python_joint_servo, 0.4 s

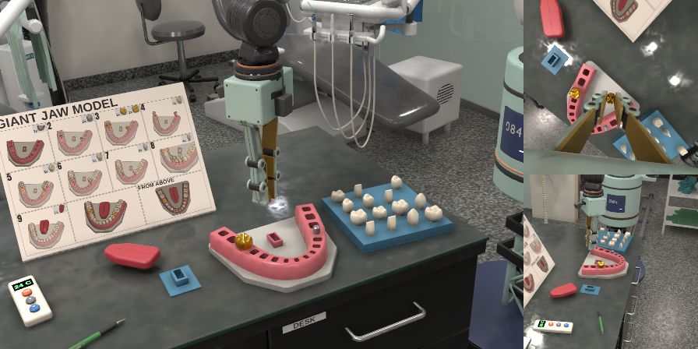R joints 0 46 103 -1 29 57, 813 1 116, 2 -1 -100, -83 -56 -1, 20. Torso joints 155. Base. Camera 1235 996 689, -35 -83 -45, -91 42 -6
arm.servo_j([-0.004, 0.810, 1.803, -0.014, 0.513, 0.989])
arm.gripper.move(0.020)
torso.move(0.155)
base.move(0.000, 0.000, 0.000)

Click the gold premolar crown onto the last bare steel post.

arm.servo_j([-0.109, 0.787, 1.910, 0.001, 0.445, 0.601])
arm.gripper.move(0.000)
